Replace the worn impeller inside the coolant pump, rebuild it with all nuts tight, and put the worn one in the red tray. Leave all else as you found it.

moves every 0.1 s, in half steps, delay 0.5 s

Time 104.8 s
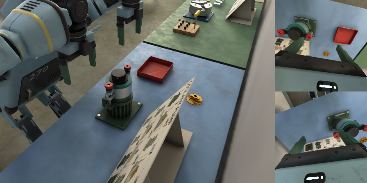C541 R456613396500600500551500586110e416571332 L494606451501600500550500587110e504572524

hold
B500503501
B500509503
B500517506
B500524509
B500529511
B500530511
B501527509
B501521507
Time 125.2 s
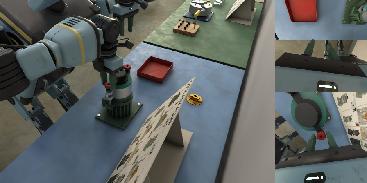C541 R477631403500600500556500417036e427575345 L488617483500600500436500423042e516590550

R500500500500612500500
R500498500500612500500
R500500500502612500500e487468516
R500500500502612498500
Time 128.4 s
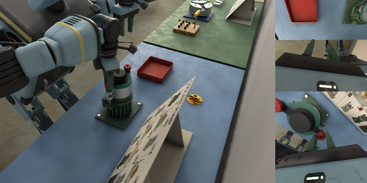C541 R477631404500600501558500419028e428578344 L488617484500600500436500423042e516590550

R500500498498388500500
R500500498498388500500
R500500498500388500500
R500500498500388500500e506518499
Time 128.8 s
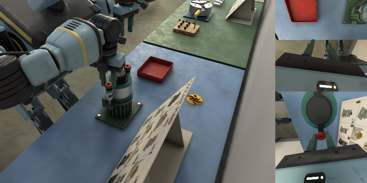C541 R477631404500600500598500479028e429582344 L488617484500600500436500423042e516590550

R500500498500388500500
R500500498500386500500
R502500500500388500500e508518501
R502500500500388500500
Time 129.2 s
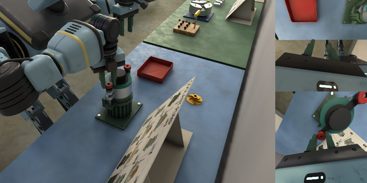C541 R477631404500600500581500558028e431586343 L488617484500600500436500423042e516590550

R502500500500412500500
R502500500500456500500
hold
hold
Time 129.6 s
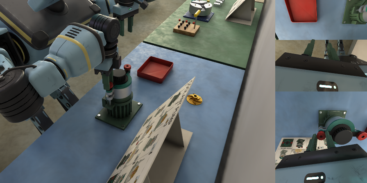C541 R477630403500600500501500600028e433592343 L488617484500600500436500423042e516590550

R502500500500500500510
R502500500500500500508
R500500502500508500500
R498500502500548500500e492486497
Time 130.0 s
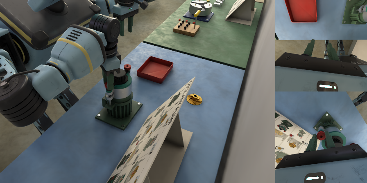C541 R477630403499600500453500588028e434594343 L488617483500600500436500423042e516590550

R500500500500590500500
R500500498500608500500
R500500500500612500500
R500500500500612500500e492476501
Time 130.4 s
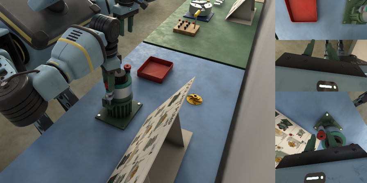C541 R477630403499600500452500588036e434594343 L488617484500600500436500423042e516590550

R500500500500612500500
R500500500500612500500
R500500500500612500500e492478501
R500500500500612498500
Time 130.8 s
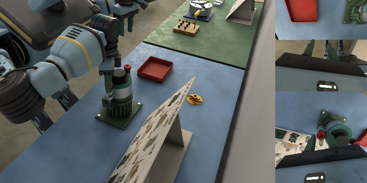C541 R477630403500600500515500599036e432591343 L488617484501600500436500423042e516590550

R500500500500612498500
R498500500500612500500e491478503
R500498500500612500500
R500500500500612500500e491472507
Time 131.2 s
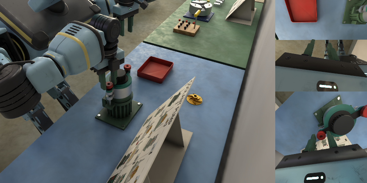C541 R477631403499600500577501564036e431587343 L488617484500600500436500423042e516590550

R500500500500612500500
R500500500500612500500
R500500500500612500500e491476505
R500500500500614500500
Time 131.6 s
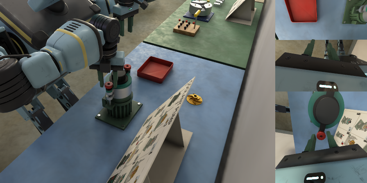C541 R477631403500600500597500476036e429581344 L488617483500600500436500423042e516590550

R500498500500612500500
R500500500500612500500e490470511
R500500500500612500500
R500500500498612498500
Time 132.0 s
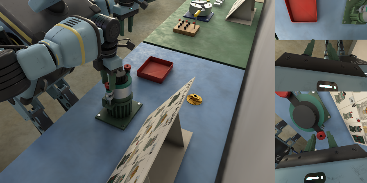C541 R477631403500600500547500412036e427576345 L488617484501600500436500423042e516590550

R500500500500612500500e489470514
R500500500500612500500
R500500500500612500500
R500500500500612500500
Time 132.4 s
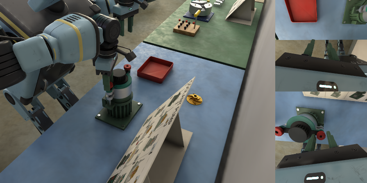C541 R477631403499600500466500406036e425569347 L488617483500600500436500423042e516590550

R500500500500604500500e489468518
R500498500500566500500
R500498500500524500500
hold
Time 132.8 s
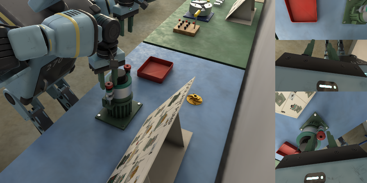C541 R477631403500600500412500453036e424565349 L488617484500600500436500423042e516590550

hold
R500502500500500500464
hold
R500500500
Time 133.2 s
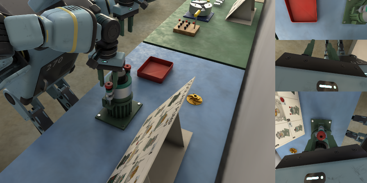C541 R477630403500600500402500521036e422559353 L488617484500600500436500423042e516590550

hold
R500500500500474500500e509524485
R500500500498430500500e520560465
R500500500500400500500
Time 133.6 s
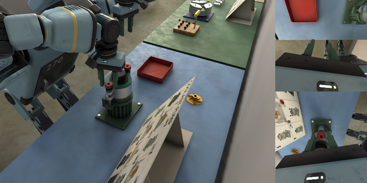C541 R477631403500600500402500522030e422559353 L488617484500600500436500423042e516590550

R500500500500388500500
R500500500500386500500
R500500500500388500500
R500498500500388500500
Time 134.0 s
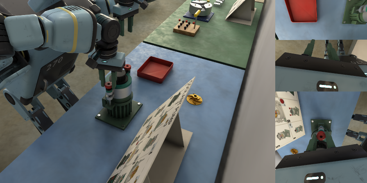C541 R477631403500600500401500515029e422561352 L488617484500600500436500423042e516590550

R498498500500388500500e507522493
R498498500500388500500
R498498500500388502500
R498498500498388502500e506512499
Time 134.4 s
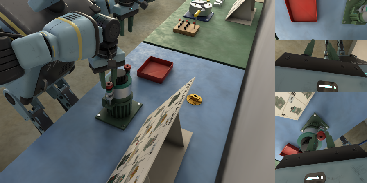C541 R477631403500600500420500441029e426571346 L488617484500600500436500423042e516590550

R498498500498390500500
R498498500500392500500e504512499
R498498500498390500500
R498498498498388500500
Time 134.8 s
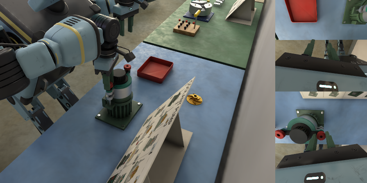C541 R477630403500600500489500401029e428577344 L488617484500600500436500423042e516590550

R498498498498388502500e509522497
R500498498498388500500
R500498498498388500500e506516499
R500498498498388500500
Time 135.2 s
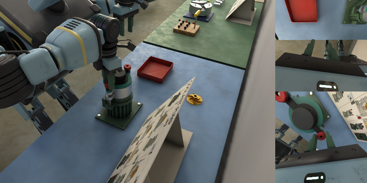C541 R477630403500600500573500431029e429582344 L488617484500600500436500423042e516590550

R500498498498388500500
R500498498498388500500e506518499
R500498498498388500500
R500498498498388500500e506514501
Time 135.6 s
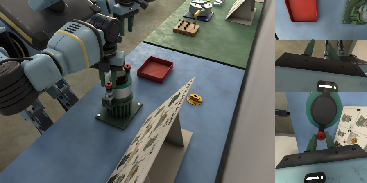C541 R477630404500600500600500497029e431586343 L488617484500600500436500423042e516590550

R500498498498388502500
R500498500498386500500
R500498500498386500500e508514503
R500498500498408500500
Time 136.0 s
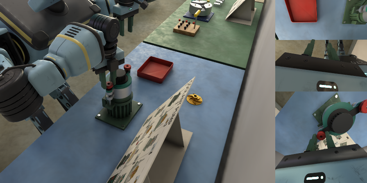C541 R477630403500600500561500579029e432591343 L488617484501600500436500423042e516590550

R500498500498452500500
hold
hold
R500498500498500500510
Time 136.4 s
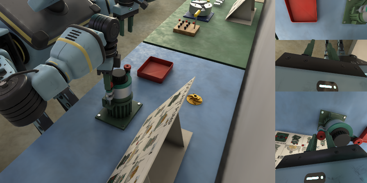C541 R477630403500600500493500600029e434595343 L488617483500600500436500423042e516590550

R500498500498500500508
R500500500500506500500
R500502500500542500500e488468498
R500502500500586500500
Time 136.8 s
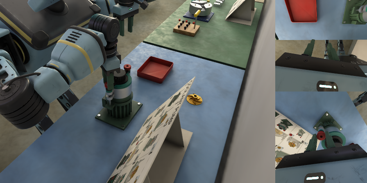C541 R477630403500600500452500588029e434596343 L488617483500600500436500423042e516590550

R500498500500608500500e488464500
R500500500502612500500
R500500500500612498500
R500502500500612500500e490480498
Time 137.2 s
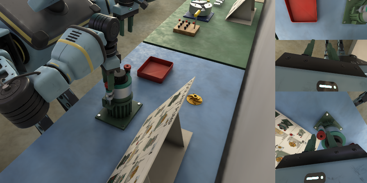C541 R477630403500600500454500589037e434596343 L488617484500600500436500423042e516590550

R500500500500612500500
R500498500500612500500
R500500500500612498500e490478500
R500500500500612498500
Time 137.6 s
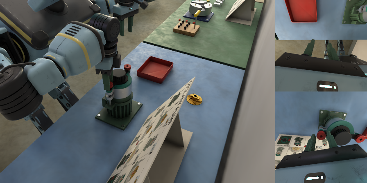C541 R477630403500600500523500597037e432588343 L488617484500600500436500423042e516590550

R500500500502612500500
R500500500502612500500
R500500500500610498500
R500500500500608500500
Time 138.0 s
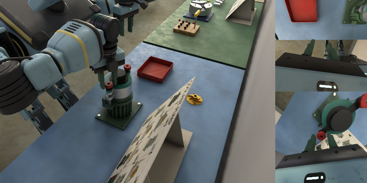C541 R477630403500600499588500548037e430584344 L488617484500600500436500423042e516590550

R500500500500610500500
R502500500500612500500e493474507
R500500500500612498500
R500500500500612498500
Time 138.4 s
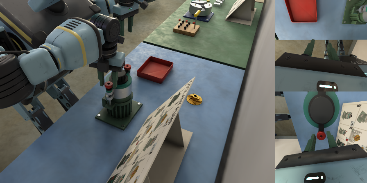C541 R477630403500600500595500467037e429580344 L488617484500600500436500423042e516590550

R500500500500612500500e490474509
R500500500500612500500
R500500500500612500500
R500500500500612500500e488468512
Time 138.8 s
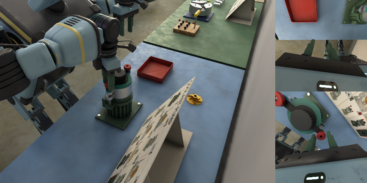C541 R477630403500600500541500409037e427576345 L488617483500600500436500423042e516590550

R500500500500612498500
R500500500500612498500
R500500500500612500500
R500500500500610500500e488464520
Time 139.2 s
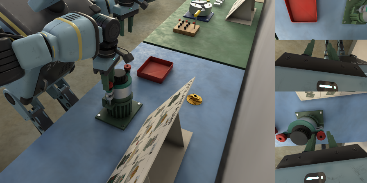C541 R477630403500600500460500408037e426570347 L488617484500600500436500423042e516590550

R500500500500574500500
R500498500500530500500
hold
hold
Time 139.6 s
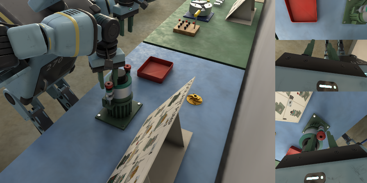C541 R477631403500600500402500478037e423563351 L488617484500600500436500423042e516590550

R500500500500500500463
hold
hold
hold
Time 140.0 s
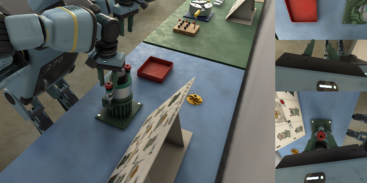C541 R477630403500600500402500522037e422559353 L488617484500600500436500423042e516590550

R500500500500496500500
R500500500500462500500e505522485
R500500500500418500500
R500500500502394500500
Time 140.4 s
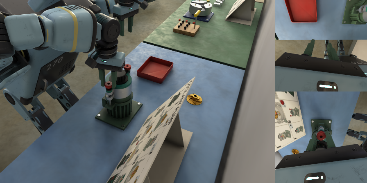C541 R477630403500600500403500522028e422559353 L488617484500600500436500423042e516590550

R500500500500388500500
R500500500500388500500e509528485
R500500500500388500500
R500500500500388500500
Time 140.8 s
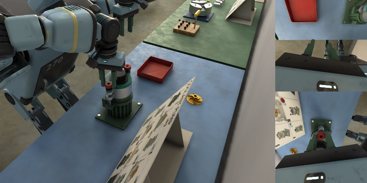C541 R477630403500600500400500503028e423563350 L488617484500600500436500423042e516590550

R500498500500388500500e508528489
R500498500500388500500
R500498500500386500500e507522493
R500498500500388500500
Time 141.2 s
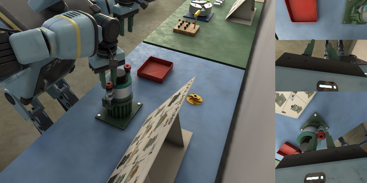C541 R477630403500600500423500436028e425568348 L488617484500600500436500423042e516590550

R500498500498388500500
R500498500498388500500
R500498500498388500500e509520497
R500498500498388500500
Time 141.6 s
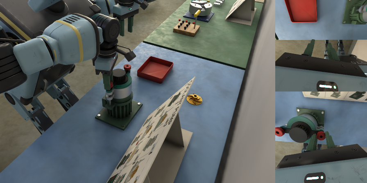C541 R477630403500600500496500400028e427575345 L488617484500600500436500423042e516590550

R500496500498386500500e507518497
R500496500498386500500
R500496500500388498500e504514499
R500496500500388498500
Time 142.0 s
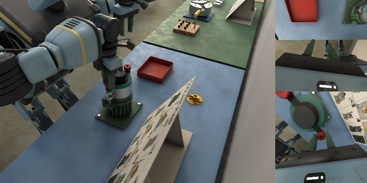C541 R477630403500600501578500437028e429581344 L488617483500600500436500423042e516590550

R500496500498388500500
R500496500498388500500
R500496500500388498500e504516499
R500496500500386500500
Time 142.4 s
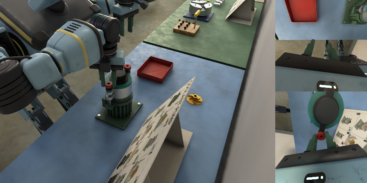C541 R477630403500600500600500506028e430585343 L488617483500600500436500423042e516590550

R500498500498386500500
R500502500498388500500e508520501
R500500500500392500500
R500500500500426500500
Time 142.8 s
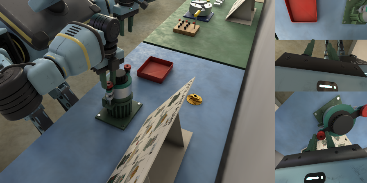C541 R477630403500600500563500578028e432589343 L488617483500600500436500423042e516590550

R500500500500468500500
hold
hold
R500484500e494472501 L501502482500502500517e499482492
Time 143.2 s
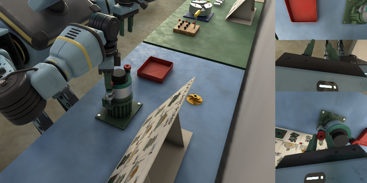C541 R477630403501600500484500599028e433593343 L488617483500600500436500423042e516590550

R498466498500502500500e488450502 L504504462e502472476
R488452486500506500500e478454496 L507504436500502500500e513478443
R476454472500512500500 L508506414500504500500e522488416
R463486453500522500500 L509508400500504500500e520490404
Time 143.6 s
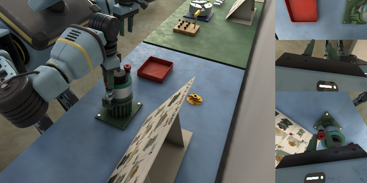C541 R477629403501600501452500588028e434595343 L488617484500600500436500423042e516590550

R453526440500532500500 L508508394500504500500e515492399
R453562440500536502500 L508508392498506500500e509498398
R460578449500536500500 L508506392498506500500e502496403
R463588455500534500500 L510508402
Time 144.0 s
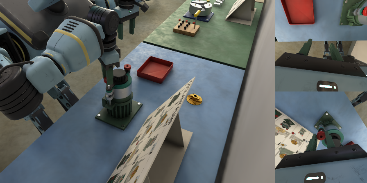C541 R476623402500600500454500589028e431588343 L489618476500600500435500424059e517586544

R466590458500534500500 L508506414498504500500
R466590458502534500500 L506506440
R466590458500534500500 L504504464
R468590458500534500500e440540484 L503500484
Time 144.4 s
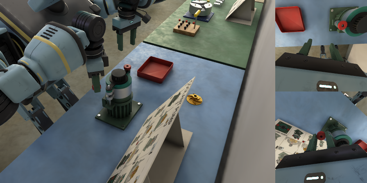C541 R466629390500600500477500597028e416593332 L491619451500600500432500427059e520585517

R470590461500532500500e443542489
R475588469500524500500 L500500500
R483584479500516500500
R493566491500508500500
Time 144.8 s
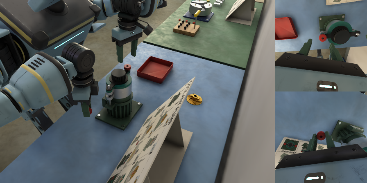C541 R459646382500600500499500600028e406601328 L492621436500600500430500428059e519585506

R498546498 L500500500
R500528500
R500518500
R500512500
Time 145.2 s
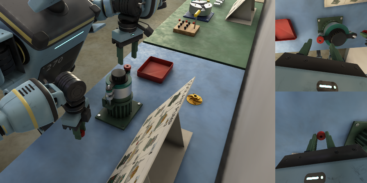C541 R453666374500600500521500598028e394611325 L492621434500600500430500428059e519585504

R500512500500500500500
hold
hold
hold
